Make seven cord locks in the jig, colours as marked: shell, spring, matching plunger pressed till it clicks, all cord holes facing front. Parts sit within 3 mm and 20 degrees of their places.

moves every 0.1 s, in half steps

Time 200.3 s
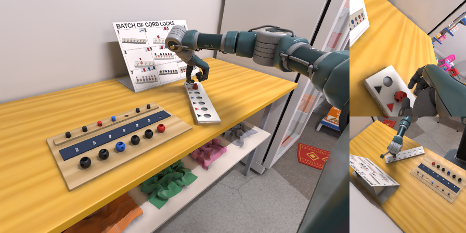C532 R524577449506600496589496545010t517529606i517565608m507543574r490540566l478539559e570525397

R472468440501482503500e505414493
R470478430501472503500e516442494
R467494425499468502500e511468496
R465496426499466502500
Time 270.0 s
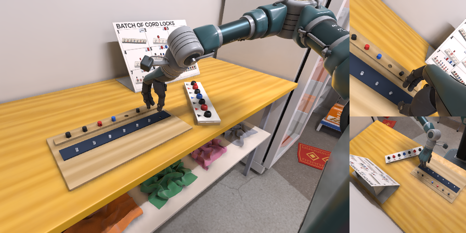C532 R482573387500600499430501572030t516524625i524569625m506569626r490540566l479539560e576505395

R478528495502494501500
R495518498
hold
hold
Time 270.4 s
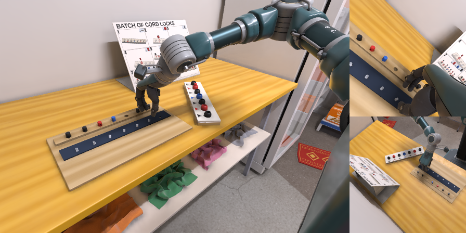C532 R479577386500600500429500570030t516524625i524569625m506569626r490540566l479539560e573506395

hold
Rt500499500i500502501m500499499
Rt499492501i498511502m499490493
Rt499479502i496524502m499480478
Rt500469500i493530499m499476460
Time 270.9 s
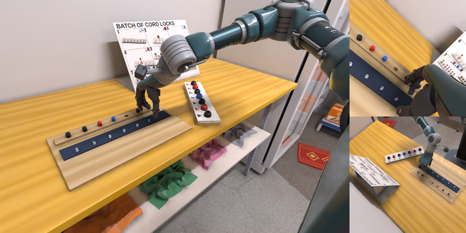C532 R479577386500600500429500570044t515511627i521586628m506554611r490540566l479539560e573506395

Rt500471497i494525496m499485459
Ri498514496m501495472
Rt500492498i497505498m501501489
Rm501500496
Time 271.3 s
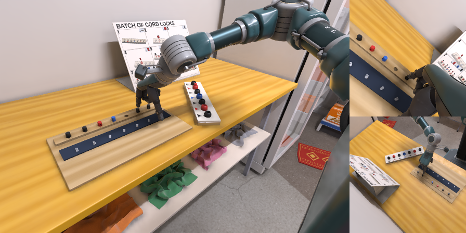C532 R479577386500600500429500570070t515488623i517602625m506544576r490540566l479539560e573506395

hold
R502502496t500505502i499494501
R502506495t500510501i500488501
R502510496t500512501i500488501
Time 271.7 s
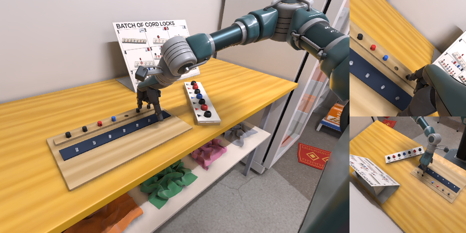C532 R479578386500600500429500570061t515493624i515594627m506544575r490540566l479539560e573507395

R501512498t500512500
R499512497i500493490
R500512496i500490486
R502512496t500500497i501489483
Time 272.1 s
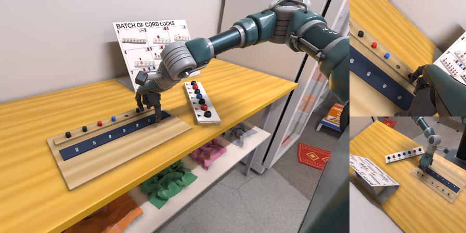C532 R479581386500600500429500570043t515504624i515581615m506544575r490540566l479539560e572508396

R502512495t500504493i501490489
R500512496t501510486i502490495
R500512496t500511484i501491499
R501512498t501510488i502488500
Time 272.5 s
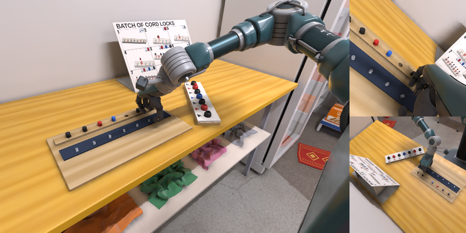C532 R479583385500600500429500570027t516515610i517569608m506544575r490540566l479539560e572509396

R501512498t501510494i501495500
R499512497t501510498i500495500
R497512497t501511499i500498500
R499510497t501508500
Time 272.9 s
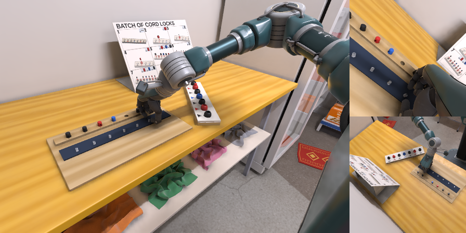C532 R479586386500600500429500570012t517527607i518563608m506543575r490540566l479539560e571511396

R499504497t500503500
Rt500498499i501496499m500500498r500500499l500500499
Rt500498500i500499500m500500499r500500501l500499500
Rt500502500l500500501
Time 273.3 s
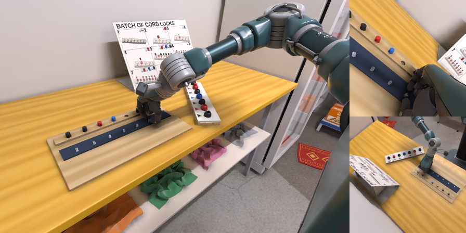C532 R479587386500600500429500570010t517527606i518561608m506543573r490540566l479539559e571511396

Rt500502500i499499500m500500499r500500499l500500499
Rt500504500i500495500m500500501r499500500l500501500
Rt500505500
Ri500495500r500500501l500500501
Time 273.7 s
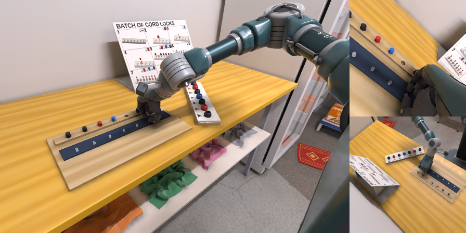C532 R479587386500600500429500570003t517532607i518557608m506543574r490540566l478540559e571511396

Rt500504500i500495500
Rt500503500i500495500
Rt500503500i501495500
Rt500503500
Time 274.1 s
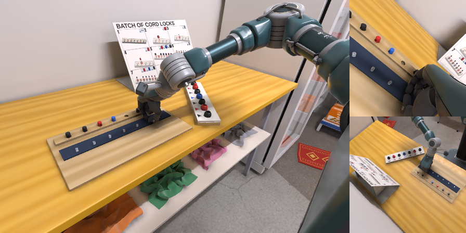C532 R479587386500600500429500570000t517536607i519553608m506543574r490540566l478539560e571511396

Rt500499500i500499500
Rt500500498i500498498m500500499r500500499l501500499
Rm500500497r500500497l501500498
Rt500502499i500497498l501500497
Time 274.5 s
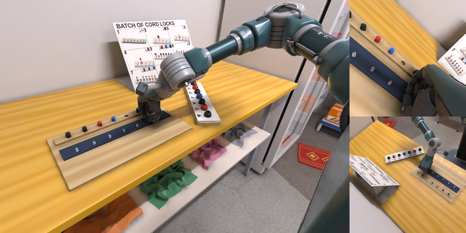C532 R479587386500600500429500570000t517535606i519552608m506543572r490540565l479539558e571511396

Rm500500497
Rr500501498
hold
R501490498
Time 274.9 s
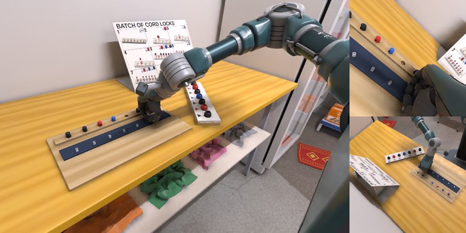C532 R479586386500600500429500570000t517535606i519552608m507543570r490541562l479539557e571511396

R499476497
R499472497
hold
hold
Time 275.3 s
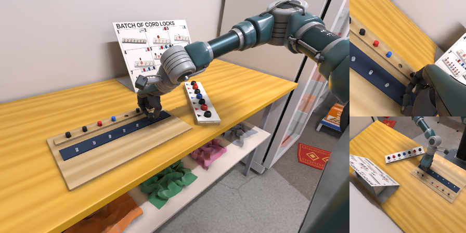C532 R479583386500600500429500570000t517535606i519552608m507543570r490541562l479539557e571509396

hold
hold
R501484498500504500500
R505470498500508500500
R517460501500518500500
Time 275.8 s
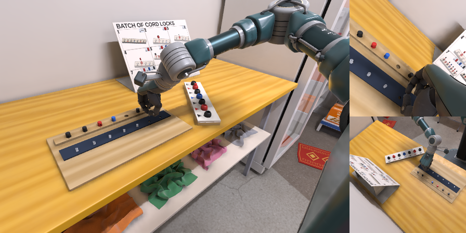C532 R479580386500600500431500572000t517535606i519552608m507543570r490541562l479539557e572508396

R531460503500528500500e515476496
R540470504500534500500e515478496
R542480503500538500500
R542486503500538500500
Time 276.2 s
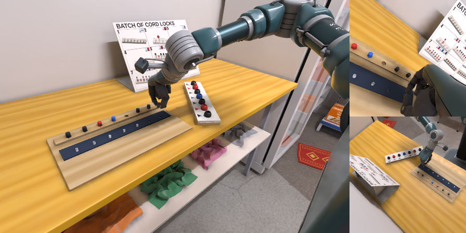C532 R487573387499600500450500587000t517535606i519552608m507543570r490541562l479539557e575504395

R542488503501536498500
R547492503501536498500
R549494504501538498500
R548498506501538498500
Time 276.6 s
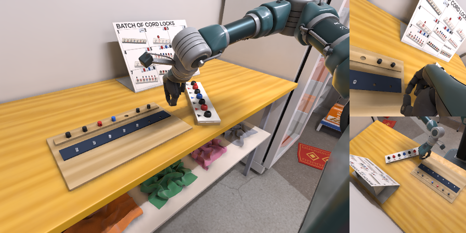C532 R497571388500600500477500597000t517535606i519552608m507543570r490541562l479539557e578503395

R545498507500536500500
R543498506500536500500
R543498506501538498500
R544498504501538498500e512494499
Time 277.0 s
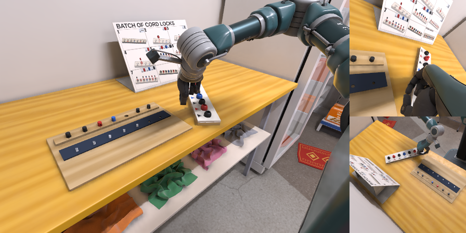C532 R507571390499600500505500600000t517535606i519552608m507543570r490541562l479539557e581503395

R546500505500536500500
R549502504500536500500
R547504503499536497500
R543504506499536497500
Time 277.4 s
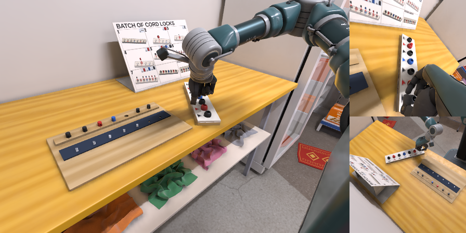C532 R517571392499600500532500595000t517535606i519552608m507543570r490541562l479539557e584503395

R541506507501538498500
R546510505500536500500
R547516503500532500500
R534524502500520500500
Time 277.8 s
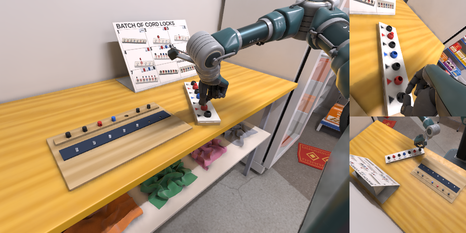C532 R527574393499600500556500583000t517535606i519552608m507543570r490541562l479539557e589506395

R513526499501508498500
R503518499
hold
hold
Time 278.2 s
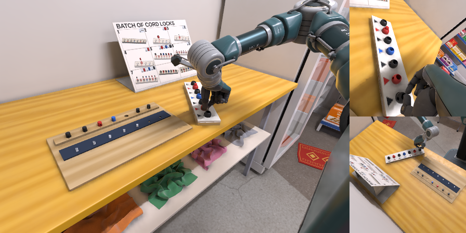C532 R529578394500600500559500581000t517535606i519552608m507543570r490541562l479539557e589508396

hold
R503504497
R504512495
R504514495
R503510497t501503499i500498500l500501499
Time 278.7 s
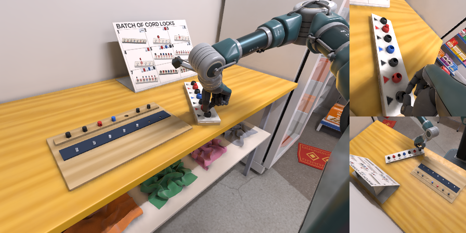C532 R530580393500600500559500581000t517535606i519552608m507543570r490541562l479539557e589509396

hold
hold
R499500497
hold
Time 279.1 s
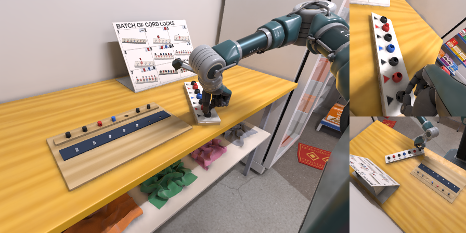C532 R530581393500600500559500581000t518536607i519552609m507543570r490541562l479540556e590509396

hold
hold
hold
R497500497
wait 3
